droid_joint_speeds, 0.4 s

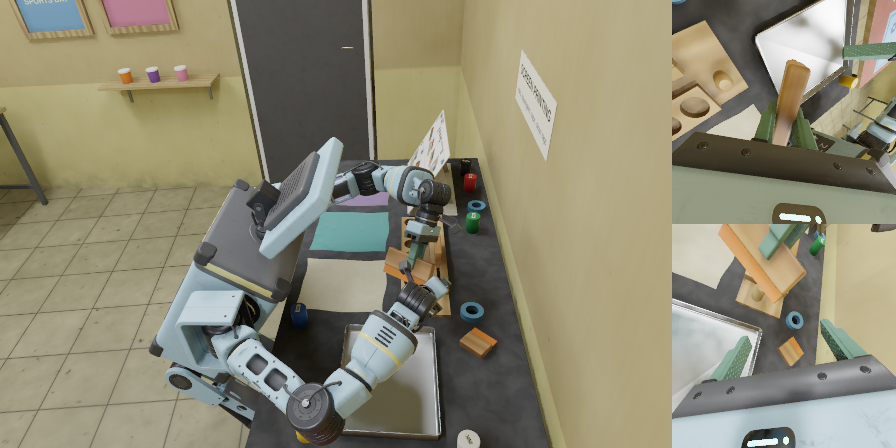R joints 126 44 -73 98 112 -61 -74, 573 -90 223, 20 74 -64, 73 32 60, 96. L joints 135 26 -82 78 -53 89 22, 530 49 210, -27 -48 -84, -50 -67 54, 22. Torso joints 307. Base. Camera 518 -1008 1112, -15 80 -58, 99 12 -9

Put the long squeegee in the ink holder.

[0.15, -0.02, -0.23, 0.04, -0.20, 0.07, 0.81, 0.12, 0.07, 0.20, -0.08, -0.01, -0.12, 0.32, -0.66, 1.00, 0.003, 0.000, 0.000, 0.000]
